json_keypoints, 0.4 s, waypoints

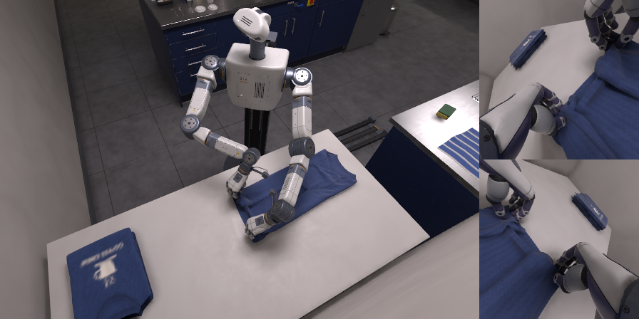R 569 32 53, -1 0 -100, 87 -50 0, 1, tips 16 43 122, 21 59 124, 5 59 124, -12 56 122, -28 58 109. L 716 146 30, 0 0 -100, -39 92 0, 9, tips 15 -35 124, 21 -59 125, 4 -60 125, -13 -59 122, -27 -60 109. Base. Camera 1158 184 1183, -57 -14 -81, -24 97 0
{"right": {"points": [569.9, 32.2, 172.9, 560.0, 37.3, 52.9, 578.3, 26.7, 52.8], "thumb": [16.3, 43.0, 121.6], "index": [21.0, 59.2, 124.5], "middle": [4.6, 59.2, 124.1], "ring": [-12.1, 56.3, 121.7], "little": [-28.0, 58.2, 109.5]}, "left": {"points": [716.4, 146.5, 150.1, 710.4, 159.5, 30.1, 721.6, 132.6, 30.2], "thumb": [14.9, -35.4, 123.9], "index": [21.0, -59.3, 125.2], "middle": [3.6, -59.5, 124.9], "ring": [-12.7, -59.3, 121.8], "little": [-27.1, -60.1, 109.4]}, "base": [0.0, 0.0, 0.000]}

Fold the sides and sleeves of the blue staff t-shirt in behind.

{"right": {"points": [570.0, 32.0, 172.6, 560.6, 36.8, 52.7, 577.9, 26.8, 52.6], "thumb": [16.2, 50.0, 118.7], "index": [20.7, 53.1, 122.5], "middle": [4.7, 57.3, 123.3], "ring": [-12.1, 56.9, 121.7], "little": [-28.0, 58.1, 109.5]}, "left": {"points": [717.3, 144.5, 150.0, 708.8, 165.4, 29.9, 726.9, 123.2, 30.1], "thumb": [15.0, -25.3, 124.2], "index": [21.0, -67.8, 125.2], "middle": [3.6, -67.8, 124.9], "ring": [-12.7, -68.9, 121.8], "little": [-27.3, -70.3, 109.4]}}
